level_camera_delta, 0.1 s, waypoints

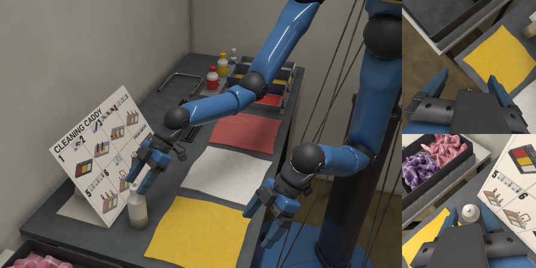R -187 732 827, -53 74 -41, -61 0 79, 54. L 143 729 659, -47 86 -17, -34 0 94, 94. Base. Camera 1708, 0 56 83, 100 0 0

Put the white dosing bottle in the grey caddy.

R494507496500501500500 L500500500500500499500 B500500500
